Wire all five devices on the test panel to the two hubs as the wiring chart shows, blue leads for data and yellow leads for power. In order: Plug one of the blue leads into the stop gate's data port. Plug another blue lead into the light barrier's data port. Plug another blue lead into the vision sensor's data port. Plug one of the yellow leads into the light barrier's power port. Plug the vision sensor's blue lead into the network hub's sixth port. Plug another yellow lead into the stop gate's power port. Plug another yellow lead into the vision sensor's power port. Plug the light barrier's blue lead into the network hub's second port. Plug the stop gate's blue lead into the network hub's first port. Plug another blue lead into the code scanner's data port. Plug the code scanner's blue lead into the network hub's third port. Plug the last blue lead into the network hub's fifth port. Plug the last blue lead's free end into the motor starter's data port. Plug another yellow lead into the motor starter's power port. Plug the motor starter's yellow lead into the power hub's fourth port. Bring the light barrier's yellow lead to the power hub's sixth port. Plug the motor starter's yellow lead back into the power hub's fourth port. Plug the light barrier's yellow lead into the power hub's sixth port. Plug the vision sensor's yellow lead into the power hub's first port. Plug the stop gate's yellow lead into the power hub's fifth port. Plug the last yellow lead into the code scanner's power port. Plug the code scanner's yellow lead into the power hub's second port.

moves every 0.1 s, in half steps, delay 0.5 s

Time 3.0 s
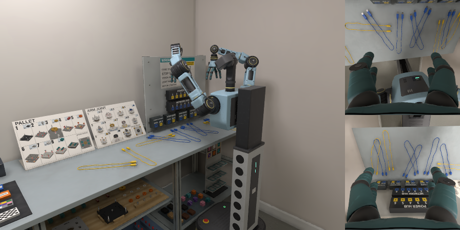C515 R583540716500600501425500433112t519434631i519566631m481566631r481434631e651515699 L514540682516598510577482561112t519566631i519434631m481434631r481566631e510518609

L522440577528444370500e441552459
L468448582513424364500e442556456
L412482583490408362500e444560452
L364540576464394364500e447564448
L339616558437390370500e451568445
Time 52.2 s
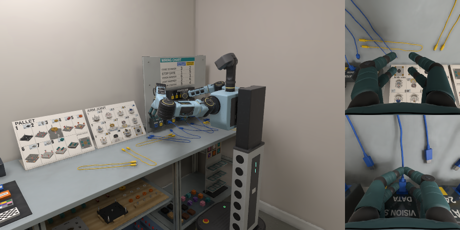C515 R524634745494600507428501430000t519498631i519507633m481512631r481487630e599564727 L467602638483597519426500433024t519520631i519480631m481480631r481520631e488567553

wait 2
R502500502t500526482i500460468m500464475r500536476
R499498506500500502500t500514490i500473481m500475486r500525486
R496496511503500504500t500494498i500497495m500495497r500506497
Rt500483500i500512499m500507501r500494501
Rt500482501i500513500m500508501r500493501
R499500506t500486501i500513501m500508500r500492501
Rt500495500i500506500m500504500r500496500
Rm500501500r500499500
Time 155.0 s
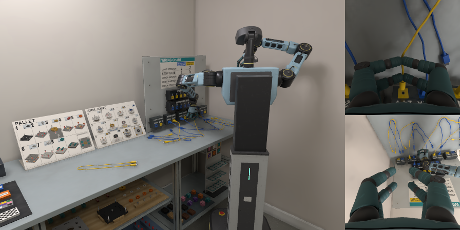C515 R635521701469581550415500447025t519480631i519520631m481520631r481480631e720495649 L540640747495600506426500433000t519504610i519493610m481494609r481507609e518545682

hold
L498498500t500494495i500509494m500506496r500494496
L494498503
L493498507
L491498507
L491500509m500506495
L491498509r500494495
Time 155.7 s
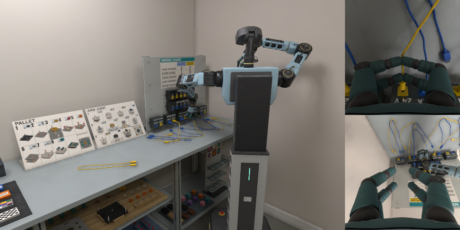C515 R635521701469581550415500447025t519480631i519520631m481520631r481480631e720495649 L540640748494600506426500433000t519504610i519493610m481495609r481507609e518545682

L491498509
L489498510t500493494i500510492m500507494r500493494
L488498512t500492493i500512491m500509493r500491493
L486500514t500491493i500513490m500510492r500490492
L482500515t500490491i500514488m500511490r500489490
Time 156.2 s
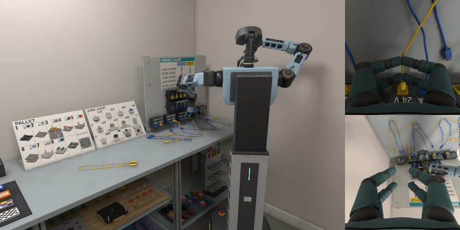C515 R635521701469581550415500447025t519480631i519520631m481520631r481480631e720495649 L538640750495600506426500433000t519504610i519493610m481495609r481507609e519546683

L482500515i500515487m500512489r500488489
L482500515
L498500500
hold
hold
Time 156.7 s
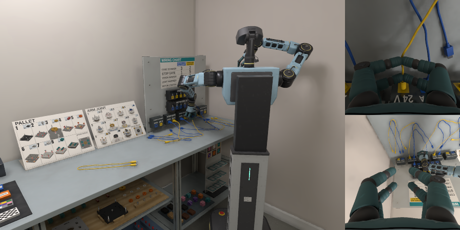C515 R635521701469581550415500447025t519480631i519520631m481520631r481480631e720495649 L537640751494600506426500433000t519504610i519493610m481495609r481506609e521547683

hold
hold
hold
L496498501
hold
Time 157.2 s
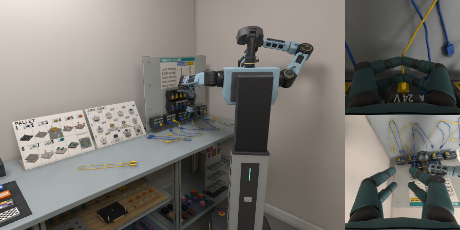C515 R636521701469581550415500447025t519480631i519520631m481520631r481480631e720495649 L537640752494600507426500433000t519504610i519493610m481495609r481506609e521547684

L498500498
hold
hold
hold
Lm500511490r500488490
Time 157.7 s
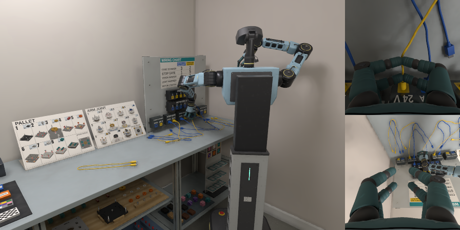C515 R635521701469581550415500447025t519480631i519520631m481520631r481480631e720495649 L537640752494600506426500433000t519504610i519493610m481495608r481506608e520547683

L498498500t500497494i500508492m500505494r500494494
L496496499t500507498i500497497m500495499r500504499
Lt500511499i500490500m500489501r500510501
Lt500511501m500488502r500511502
hold
Lm500497500r500503500
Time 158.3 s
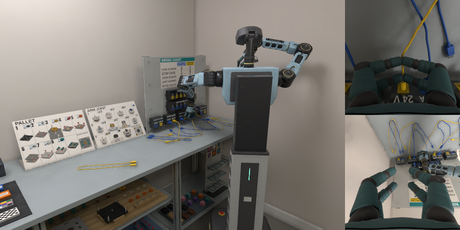C515 R635521701469581550415500447025t519480631i519520631m481520631r481480631e720495649 L537640751494600506426500433000t519504610i519493610m481495608r481506608e520547683

Lr500501500
hold
hold
L503492495
L506478489
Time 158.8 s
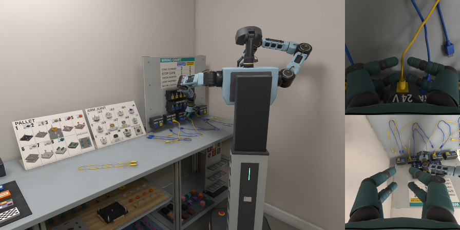C515 R635521702469581550415500447025t519480631i519520631m481520631r481480631e720495649 L536640752494600506426500433016t519516609i519484609m481483609r481516609e520547683

L509462480500498500500
L512444472498496498500
L508434462498492498500
L501430455497484496500
L490438451495478497500
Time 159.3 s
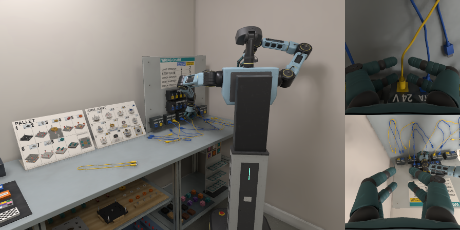C515 R635521701469581550415500447025t519480631i519520631m481520631r481480631e720495649 L536640751494600506426500433017t519517609i519483609m481483609r481517609e520547683

L484448452493476495500
L485460456493478495500
L489476471
L496488485
hold
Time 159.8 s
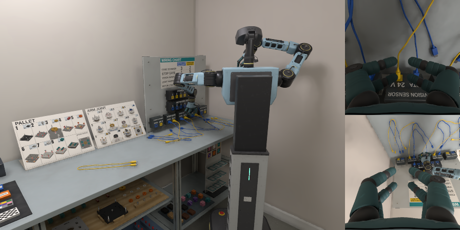C515 R635521701469581550415500447025t519480631i519520631m481520631r481480631e720495649 L538628745495600506430501429017t519517609i519483609m481483609r481517609e513541678

hold
hold
hold
Lt500503504i500497504m500497504r500503504
Lt500515515i500485515m500485515r500515515
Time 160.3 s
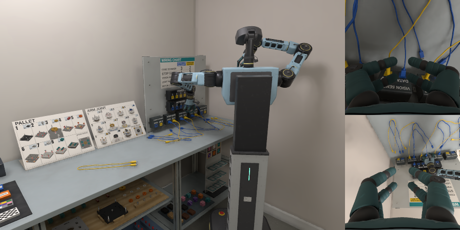C515 R635521701469581550415500447025t519480631i519520631m481520631r481480631e720495649 L535622738497600502438500421017t519517609i519483609m481483609r481517609e507538672

Lt500531521i500467522m500467522r500533522
Lt500541516i500461518m500461518r500539518
Lt500533506i500467508m500468508r500532508
Lt500518500i500479500m500480501r500521501
Li500489499m500489499r500511499
Lt500502500
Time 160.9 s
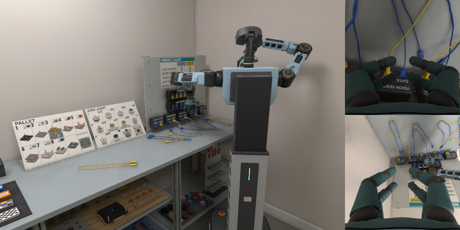C515 R635521701469581550415500447025t519480631i519520631m481520631r481480631e720495649 L535622738497600502438500421026t519522616i519479615m481479614r481521614e507538672

Lt500499500i500501500m500501500r500499500
L497492492500494500500t500487500i500511500m500512500r500488500
L490482485500488498500t500488500
L477484469497476496500t500489500i500510500m500511500r500490500
L464496453497466492500t500489500i500510500m500511500r500490500
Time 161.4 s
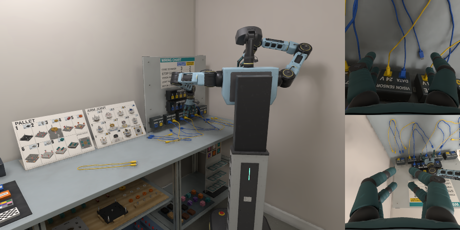C515 R635521701469581550415500447025t519480631i519520631m481520631r481480631e720495649 L535622739497600502438500421112t519565631i519436631m481437631r481564631e507538672

L459526444495458493500t500488500i500510500m500511500r500490500
L459554444494458491500t500489500i500510500m500511500r500490500
L469574456497464492500t500489500i500510500m500511500r500490500e492510487
L477582467497474494500t500488500i500510500m500511500r500490500e502514502
L487574480t500488500i500510500m500511500r500490500
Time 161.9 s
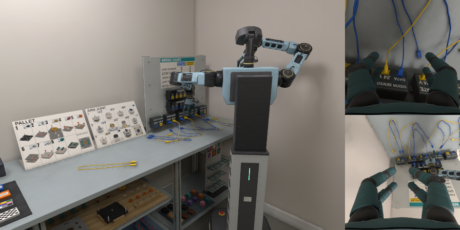C515 R635521701469581550415500447025t519480631i519520631m481520631r481480631e720495649 L533620737498600502443500418092t519553631i519445632m481446631r481554632e505538669

L492562489500492500500t500488500i500511500m500512500r500489500
L497540494t500489499i500511499m500512499r500488499
L499520496t500494499i500512499m500511499r500487499
Lt500496500i500511500m500506500r500494500
Li500505500m500504500r500495500
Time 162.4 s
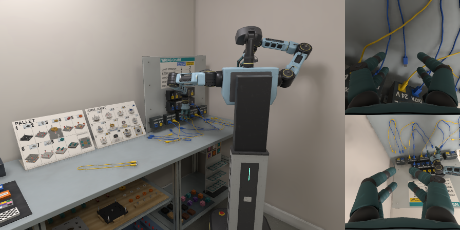C515 R634521701469581550415500447025t519480631i519520631m481520631r481480631e720495649 L526631727504600499467500405060t519535631i519459632m481462631r481540632e501540663

Lt500500501i500501500m500501500r500499500
Lt500495499i500508498m500509498r500490498
L500504498t500499500i500502500m500501500r500497500
L494518499500500498500
L488534500
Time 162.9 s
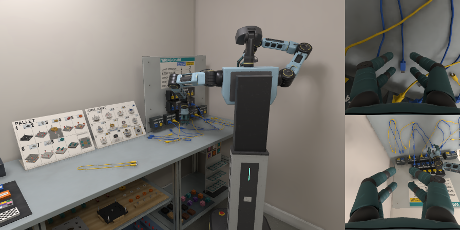C515 R635521701469581550415500447025t519480631i519520631m481520631r481480631e720495649 L524639726504600499471500404030t519521631i519475631m481478631r481524631e502542665

L486542500t500501500
L490544500
L496536499
L497526496
hold
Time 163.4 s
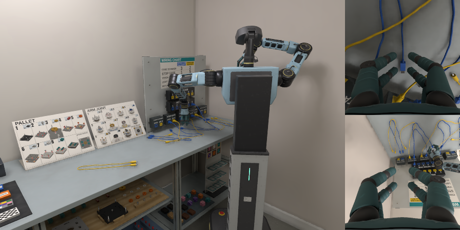C515 R635521701469581550415500447025t519480631i519520631m481520631r481480631e720495649 L524641726504600499471500404022t519519631i519480631m481481631r481519631e503542665

hold
hold
hold
Lt500498500i500503500m500502500r500498500
Lt500495500i500505500m500505500r500495500
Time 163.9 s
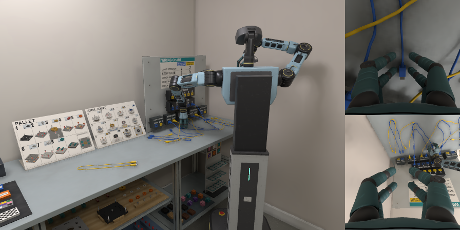C515 R635521701469581550415500447025t519480631i519520631m481520631r481480631e720495649 L522649726505600498471500404024t519520631i519480631m481480631r481520631e505546668

Lt500495500i500505500
Lt500495500i500505500m500505500r500495500
Lt500495500i500505500m500505500r500495500
Lt500495500i500505500m500505500r500495500
Lt500495500i500505500m500499500r500500499
Lt500495500i500505500r500500499
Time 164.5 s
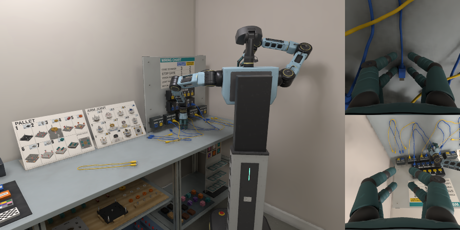C515 R635521701469581550415500447025t519480631i519520631m481520631r481480631e720495649 L522650726505600499471500404018t519517631i519483631m481483631r481517631e505546668

Lt500495500i500505500m500499499
Lt500495500i500505500
Lt500495500i500506500
Lt500494499i500507499
Lt500494499i500508499
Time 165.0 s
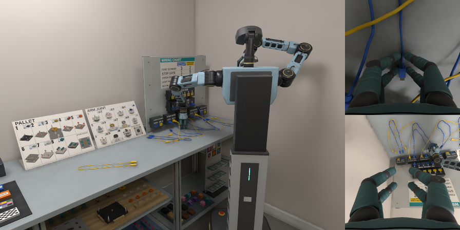C515 R635521701469581550415500447025t519480631i519520631m481520631r481480631e720495649 L522650726505600499471500404003t519509631i519490631m481485632r481515632e505546668

Lt500489495i500515493m500513496r500487496
L502500498t500479487i500530480m500528486r500472486
Lt500471479i500542466m500539474r500461474
Li500542466
Li500541466r500462473
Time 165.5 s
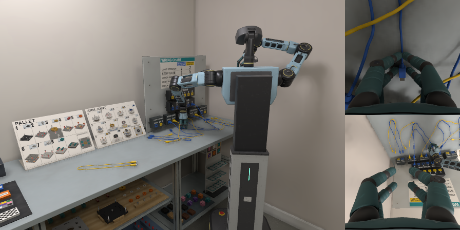C515 R635521701469581550415500447025t519480631i519520631m481520631r481480631e720495649 L522650726505600499471500404000t519505633i519492633m481484631r481515631e505546668

Lm500538474
L502492498
L504472497500502500500
L506444499500504500500
L508416499500508500500
L508394499500516502500
L510372498501534504500
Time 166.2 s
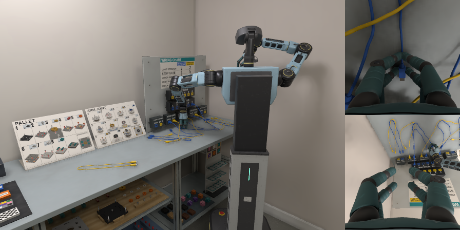C515 R635521701469581550415500447025t519480631i519520631m481520631r481480631e720495649 L522650726505600499471500404000t519503631i519494632m481487630r481512630e505546668

L512358498503548504500r500463474
L512358496503556504500
L512370496503556504500
L508392499501550504500
L503422504501542504500
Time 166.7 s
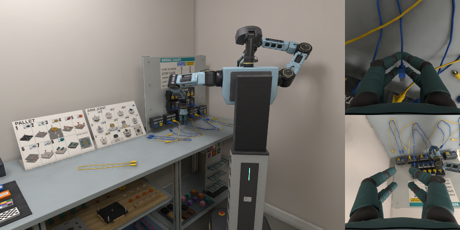C515 R635521701469581550415500447025t519480631i519520631m481520631r481480631e720495649 L522638726505600499467500406000t519503631i519494632m481487630r481512630e502542664

L496464511501530504500
L488498514500518502500
L490510512
L495508505
hold
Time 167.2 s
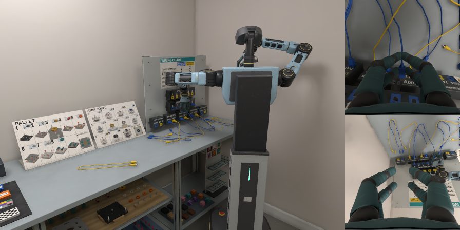C515 R635521701469581550415500447025t519480631i519520631m481520631r481480631e720495649 L524611726502600501436502423000t519503631i519494632m481487630r481512630e497536656

hold
hold
hold
L491498506495500497500
L482496515491500493500
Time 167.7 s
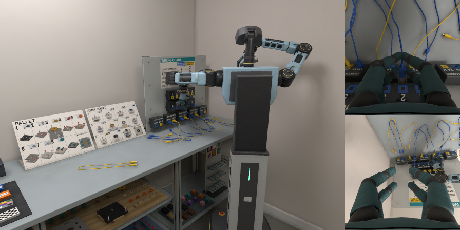C515 R635521702469581550415500447025t519480631i519520631m481520631r481480631e720495649 L523608729501600500426501433000t519502631i519494632m481487630r481512630e498536657

L475496522489500492500
L474496524489500492500
L477496522
L482496517
hold
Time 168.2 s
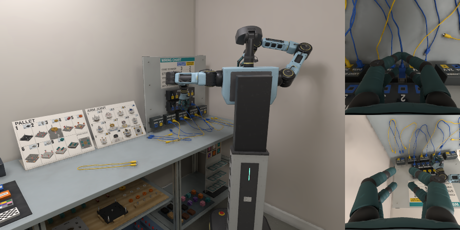C515 R635521701469581550415500447025t519480631i519520631m481520631r481480631e720495649 L522608729501600500426501433000t519502631i519494632m481487630r481512630e498536657

hold
hold
hold
hold
hold
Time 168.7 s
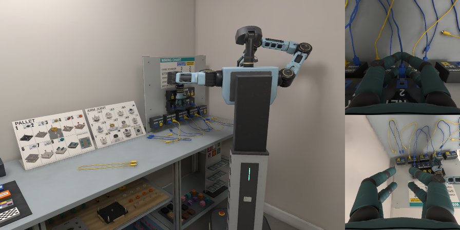C515 R635521702469581550415500447025t519480631i519520631m481520631r481480631e720495649 L517607734506600493426500433000t519502631i519494632m481487630r481512630e501536663

hold
hold
L502498498
L498498502
L497498505
